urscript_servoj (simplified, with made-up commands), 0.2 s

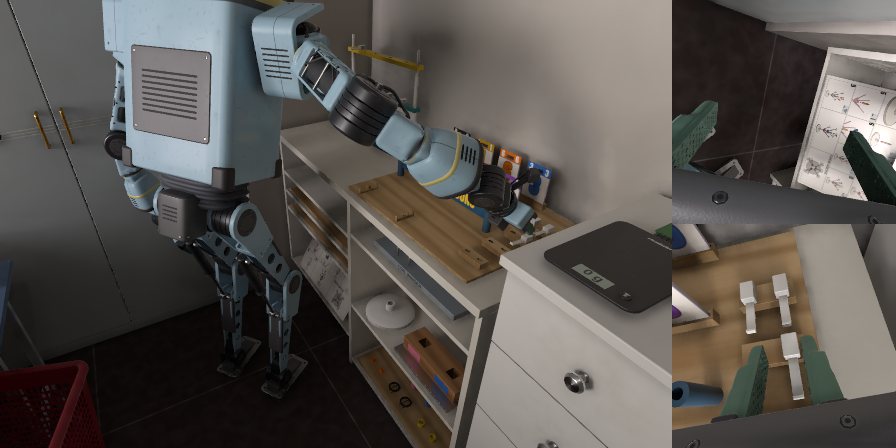R joints 114 135 -129 83 -46 17 123, 87 -800 850, 59 -39 -71, -54 -84 1, 30. L joints 1 26 -48 45 -137 -22 -114, 133 298 442, 55 -22 -80, 66 -48 59, 110. Torso joints 475. Base. Camera -882 -819 1435, 74 39 -55, 45 -89 -3
right: servoj([1.9962, 2.3518, -2.2483, 1.4413, -0.8003, 0.2949, 2.1539])
right: rq_move(186)
left: servoj([0.0158, 0.4457, -0.8407, 0.7928, -2.3914, -0.3803, -1.9968])
left: rq_move(0)
set_torso([0.475])
set_base([0.000, 0.000, 0.0000])

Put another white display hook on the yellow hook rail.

right: servoj([2.0106, 2.3361, -2.2647, 1.4242, -0.7971, 0.2875, 2.1525])
left: servoj([0.0164, 0.4447, -0.8437, 0.7895, -2.3923, -0.3817, -1.9943])
set_base([0.000, 0.000, 0.0001])
